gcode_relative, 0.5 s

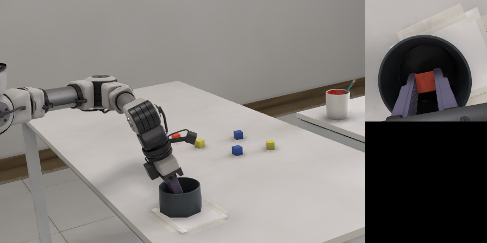R 617 -244 36, 30 -4 -95, -13 -99 0, 23. Camera 55 -1408 638, 43 85 -30, 88 -47 -7

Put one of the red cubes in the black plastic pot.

G91 G1 X0.0 Y0.2 Z-6.0 A0.0 B0.1 C0.0 S38.0
